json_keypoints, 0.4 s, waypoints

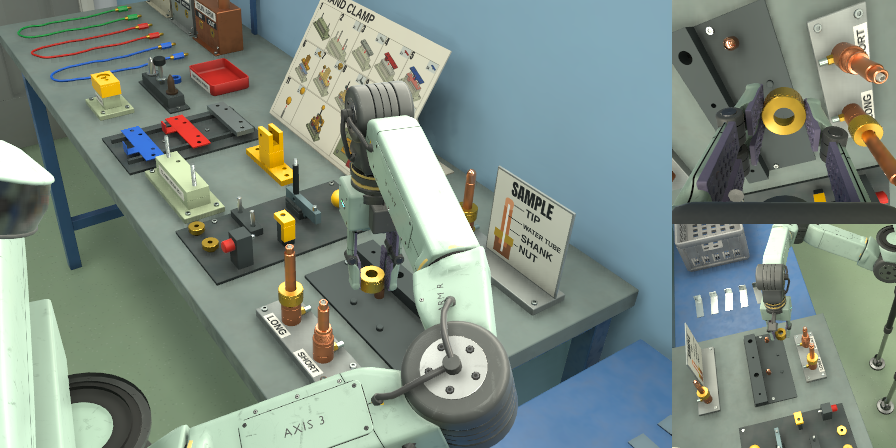R 618 259 987, 1 0 -100, -99 11 -1, 34. Base. Camera 283 -483 1633, 29 77 -57, 94 -35 1
{"arm": {"points": [617.4, 258.8, 1107.1, 645.1, 255.9, 987.2, 591.2, 261.9, 986.9]}, "base": [0.0, 0.0, 0.000]}

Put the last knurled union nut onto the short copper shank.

{"arm": {"points": [564.1, 243.8, 1128.4, 571.1, 251.9, 1008.4, 556.2, 236.6, 1008.4]}, "base": [-0.2, -0.5, 0.000]}
